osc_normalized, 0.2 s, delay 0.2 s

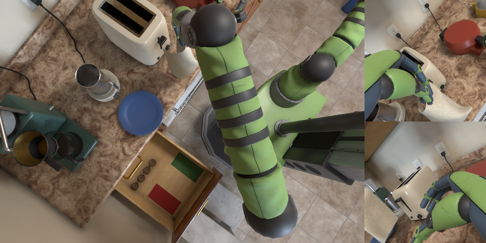R 477 -137 620, 3 94 -34, 99 3 17, 60, tips 15 4 145, 23 79 144, 6 78 144. L 495 107 764, -5 2 -100, -91 40 5, 0, tips 16 -46 144, 22 -56 142, 6 -51 145. Camera 348 333 1313, 5 -7 -100, -81 -59 0

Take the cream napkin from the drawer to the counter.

[0.000, 0.000, 0.000, 0.000, 0.000, 0.000, -0.01, 0.000, 0.000, 0.000, 0.000, 0.000, 0.000, 0.000, 0.000, 0.000, -0.002, -0.007, 0.001, 0.000, 0.000, 0.000, 1.00, 0.000, 0.000, 0.000, 0.000, 0.000, 0.000, 0.000, 0.000, 0.000]
